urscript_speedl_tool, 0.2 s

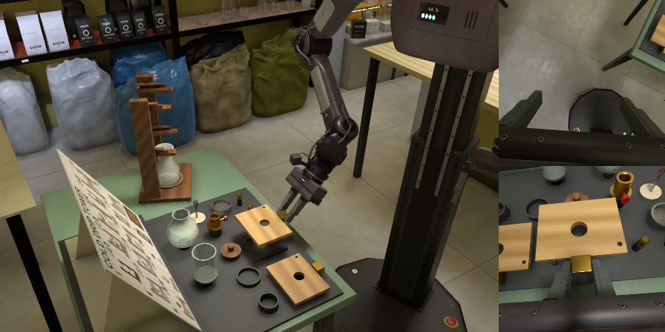R 95 795 950, -57 76 -31, -48 0 88, 27. L 495 611 744, -22 94 -26, -77 -1 64, 110. Base. Camera 866, 0 56 83, 100 0 0

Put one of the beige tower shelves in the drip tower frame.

speedl(in_tool([0.068, 0.104, -0.101, -0.07, -0.03, 0.09]), a=5) # right
rq_move(255) # right
speedl(in_tool([0.000, 0.000, 0.000, 0.00, 0.00, 0.00]), a=5) # left
rq_move(0) # left
set_base([0.000, 0.000, 0.00])
